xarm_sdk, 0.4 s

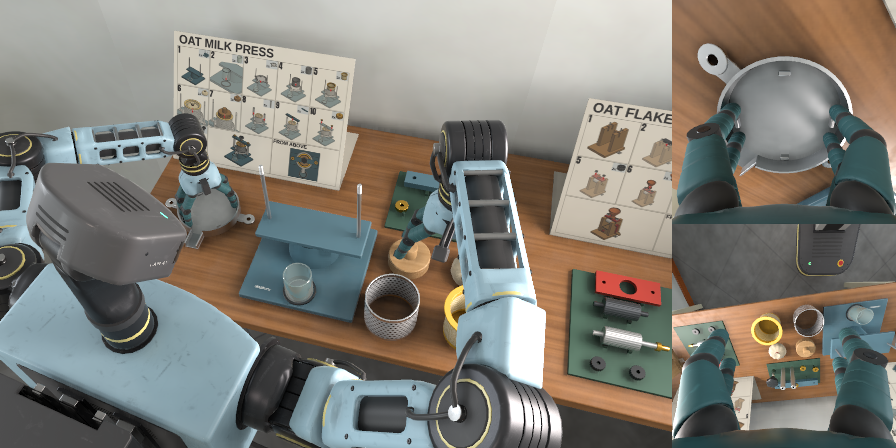R 341 -329 356, 0 0 -100, 0 100 0, 112, tips 19 -66 131, 19 66 131, -19 66 131, -19 -66 131. L 504 232 22, 0 0 -100, 78 -62 0, 94, tips 18 56 132, 19 -54 134, -19 -54 134, -19 55 134. Base. Camera -166 -380 1083, 55 24 -80, 38 -92 -2
right.set_servo_cartesian([341.2, -329.4, 355.7, 179.9, -0.1, -180.0])
right.set_gripper_position(850)
right.move_thumb(18.6, -65.8, 131.2)
right.move_index(18.6, 65.7, 131.2)
right.move_middle(-18.6, 65.7, 131.2)
right.move_ring(-18.6, -65.7, 131.2)
left.set_servo_cartesian([503.7, 231.6, 21.9, -179.9, 0.2, 51.5])
left.set_gripper_position(715)
left.move_thumb(18.2, 55.8, 132.4)
left.move_index(18.6, -54.3, 134.3)
left.move_middle(-18.6, -54.3, 134.3)
left.move_ring(-18.6, 55.5, 134.0)
base.move(0.0, 0.0, 0.0)

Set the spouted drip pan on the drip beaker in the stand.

right.set_servo_cartesian([342.0, -329.2, 355.6, 179.9, -0.1, -180.0])
left.set_servo_cartesian([505.2, 228.6, 49.7, -180.2, 0.2, 51.4])
left.set_gripper_position(848)
left.move_thumb(20.2, 83.0, 120.8)
left.move_index(18.6, -82.0, 122.4)
left.move_middle(-18.6, -82.0, 122.3)
left.move_ring(-18.6, 80.8, 123.2)
base.move(-0.1, 0.1, 0.0)
